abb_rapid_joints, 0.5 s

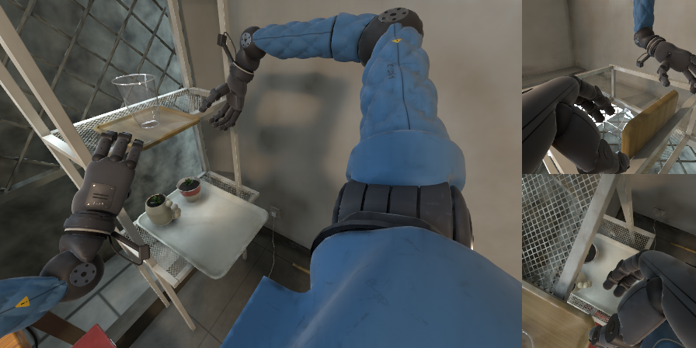R joints -17 116 13 82 134 -62 95, 533 -487 1152, 39 78 -50, 12 -58 -81, 53, tips 17 12 124, 27 82 125, 6 82 124, -16 82 121. L joints 95 -1 -115 88 -57 -59 116, 522 -232 1151, 76 -64 -10, 24 42 -87, 55, tips 17 -11 124, 27 -82 125, 6 -83 125, -16 -83 121. Torso joints 380. Camera 97 -75 1395, 42 -66 -62, -85 -53 0
T_ROB_R: MoveAbsJ [-17.0,116.4,12.8,82.3,134.4,-61.5,94.8], vmax, fine, tool0;
T_ROB_R: g_MoveTo 53.2;
T_ROB_R: Set_thumb [16.6,12.0,123.6];
T_ROB_R: Set_index [26.7,81.5,124.5];
T_ROB_R: Set_middle [5.6,82.0,124.4];
T_ROB_R: Set_ring [-15.7,81.7,120.6];
T_ROB_L: MoveAbsJ [95.1,-1.0,-115.0,88.1,-57.2,-58.9,116.4], vmax, fine, tool0;
T_ROB_L: g_MoveTo 54.9;
T_ROB_L: Set_thumb [17.0,-11.1,123.8];
T_ROB_L: Set_index [26.8,-82.3,124.7];
T_ROB_L: Set_middle [5.6,-82.9,124.6];
T_ROB_L: Set_ring [-15.8,-82.6,120.9];
Set_torso [379.7];

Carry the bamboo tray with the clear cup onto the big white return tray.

T_ROB_R: MoveAbsJ [-24.0,120.3,17.0,81.4,137.7,-58.4,94.9], vmax, fine, tool0;
T_ROB_R: g_MoveTo 52.0;
T_ROB_R: Set_thumb [16.7,13.0,123.6];
T_ROB_R: Set_index [26.6,81.4,124.5];
T_ROB_R: Set_middle [5.6,81.0,124.4];
T_ROB_R: Set_ring [-15.5,81.3,120.6];
T_ROB_L: MoveAbsJ [86.9,-5.9,-106.5,74.1,-64.7,-49.5,117.6], vmax, fine, tool0;
T_ROB_L: g_MoveTo 49.2;
T_ROB_L: Set_thumb [17.0,-15.2,123.8];
T_ROB_L: Set_index [26.8,-79.8,124.7];
T_ROB_L: Set_middle [5.6,-81.4,124.6];
T_ROB_L: Set_ring [-15.8,-80.5,120.9];
